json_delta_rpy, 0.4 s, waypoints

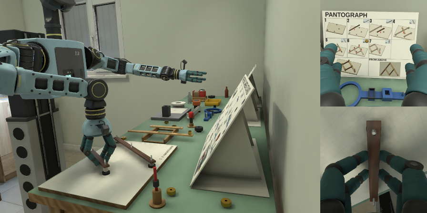R 350 -271 30, -2 -2 -100, -70 -72 3, 12, tips 19 -14 130, 19 14 131, -19 14 131, -19 -14 130. L 646 463 215, 98 -14 -12, -14 -99 0, 112, tips 19 66 131, 19 -66 131, -19 -66 131, -19 66 131. Base. Camera 701 -894 326, -22 95 -20, 98 21 -5

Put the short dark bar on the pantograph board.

{"right": {"position": {"x": -0.4, "y": -1.0, "z": -3.4}, "grip": 0.00, "thumb": {"thumb_x": 0.0, "thumb_y": 15.0, "thumb_z": -6.0}, "index": {"index_x": 0.0, "index_y": -27.6, "index_z": -14.8}, "middle": {"middle_x": 0.0, "middle_y": -26.5, "middle_z": -14.7}, "ring": {"ring_x": 0.0, "ring_y": 26.1, "ring_z": -14.5}}, "left": {"position": {"x": 0.1, "y": 0.0, "z": -0.1}}}
